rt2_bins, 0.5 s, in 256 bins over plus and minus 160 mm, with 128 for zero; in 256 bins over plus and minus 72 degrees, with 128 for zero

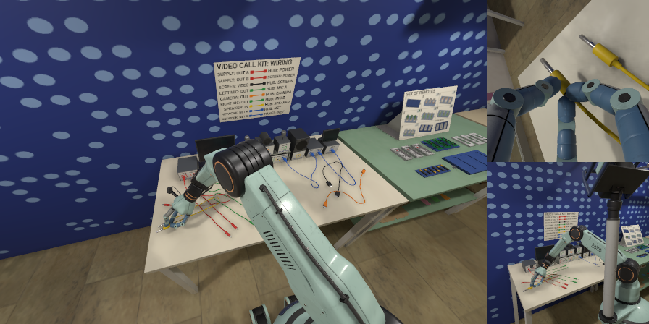R 439 415 55, -25 68 -69, 25 -65 -72, 6, tips 0 -17 150, 7 3 143, -8 3 143. Base. Head -14 44. Camera 52 190 731, 70 -17 -69, -24 -97 0

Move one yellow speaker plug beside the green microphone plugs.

0 116 108 133 128 128 139 255 128 132 126 128 128 128 128 128 128 128 128 128 128 128
